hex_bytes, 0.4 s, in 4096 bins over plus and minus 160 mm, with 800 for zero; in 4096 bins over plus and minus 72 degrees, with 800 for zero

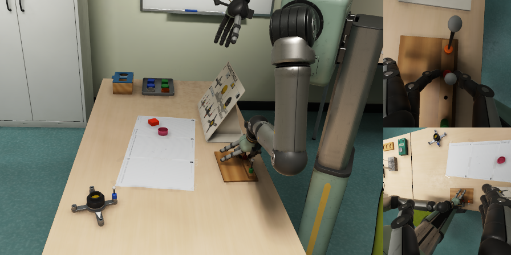R 153 347 1359, -26 90 -35, -18 31 93, 126, tips 0 -75 145, 23 74 147, 0 74 147, -23 74 147. L 278 830 1357, -4 87 48, 99 -2 11, 23, tips 0 21 145, 23 -98 133, 0 -19 147, -23 -102 129. Base. Camera 1610, 3 46 89, 100 -6 0

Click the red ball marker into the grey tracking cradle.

800800800800800800000800800800800800800800800800800800800800800800800800800FFF8007C47E78008148138008717D980081B811800800800
